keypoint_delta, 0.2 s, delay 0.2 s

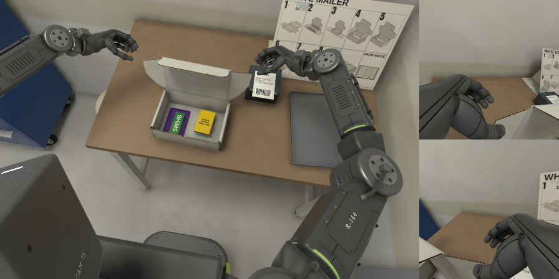R 156 614 523, -80 60 -4, 0 7 100, 36, tips 13 15 104, 18 64 105, 4 63 105, -11 64 102, -23 66 91. L -228 611 570, 77 62 -16, -15 -7 -99, 36, tips 13 -15 105, 18 -64 105, 3 -64 105, -11 -64 102, -23 -65 92. Base. Camera 1652, 1 91 42, 100 -1 0

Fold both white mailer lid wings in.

R461534489499500504500500504t500500500i500500500m501500500r500500500l500500500 L549538496499498494502498503t500500500r500500500l500500500 B500500500
